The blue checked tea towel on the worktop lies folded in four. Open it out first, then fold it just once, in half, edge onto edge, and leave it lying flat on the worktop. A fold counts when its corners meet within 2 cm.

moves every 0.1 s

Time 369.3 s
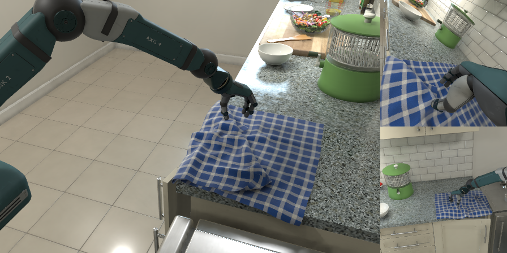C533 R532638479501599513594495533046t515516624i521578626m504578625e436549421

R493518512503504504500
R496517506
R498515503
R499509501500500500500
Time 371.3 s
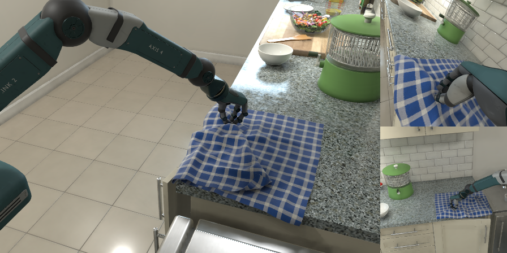C533 R530645482498599516595497530008t516532625i521554626m504557625e437552424

Rt500505500i500492498m500495500
Rt500505500m500495500
Rt500506500m500495500
Rt500507500m500495500
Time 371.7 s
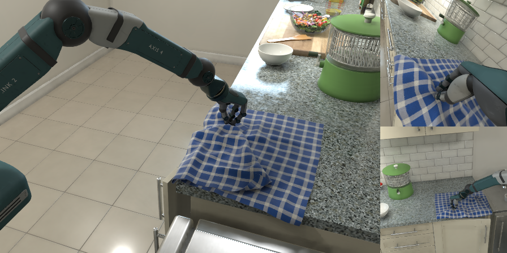C533 R530645482498599516595497530000t515535625i521550625m504551626e437552424

Rt500508499m500495500
Rt500508498i499495498m500498499
Rt501512496i499491497m500497498
Rt501514495i499489496
hold
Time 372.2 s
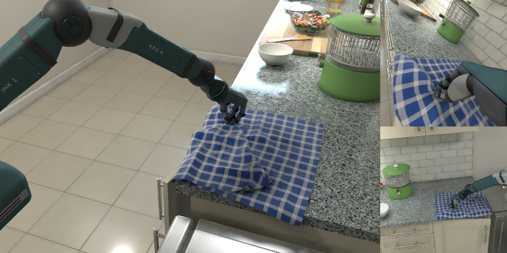C533 R530645482498599516595497530000t514538625i522551626m504547624e437552424

hold
Ri498490496
Rt503516495i497488495m501497499
Rt505529487i496480490m501493496
Rt508540477i495472484m501488493
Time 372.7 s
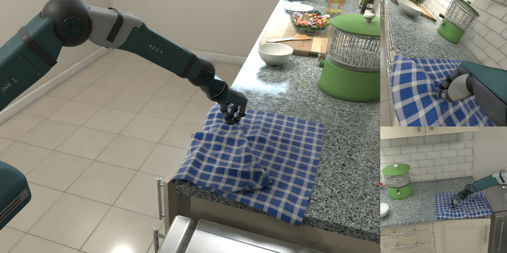C533 R530645482498599516595497530000t512541624i521545624m505547625e437552424

Rt508540477m501487492
Ri496476485
Ri496478486
hold
Rm502486492
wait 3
R495493502
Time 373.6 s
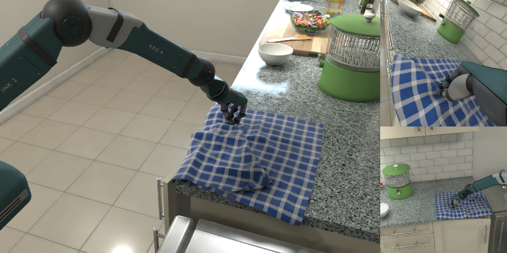C533 R530645482498599516595497530000t512545623i521543623m504548625e437552424

R491486504501499499500
R487483505501498498500
R484486504501498498500
R481489504501498499500
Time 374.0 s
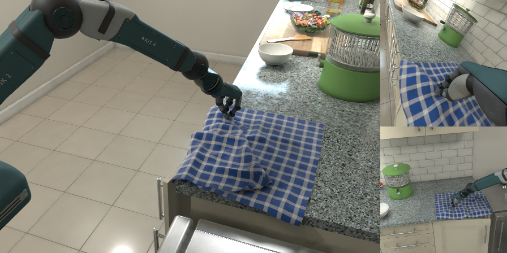C533 R525640484499598518595495532000t512545623i521543623m503548625e433547423

R478492505500497500500t503496502i500506502m501502500
R475495507500497500500i500507503
R475496508500497500500
R476496507500497500500t504517493i499491496m500494497
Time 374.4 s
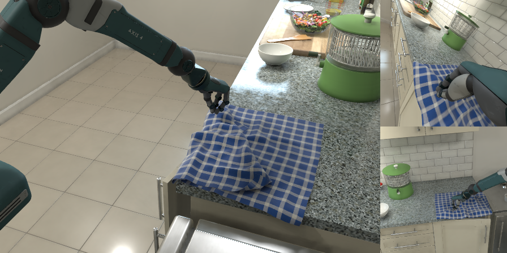C533 R516637486499598518593494535000t513541625i521549625m504550626e427541422

R477496506500497501500t504520492i499488495
R485497504t503511496i499495498m500497498
Rt503506498i499499499m501498499
hold
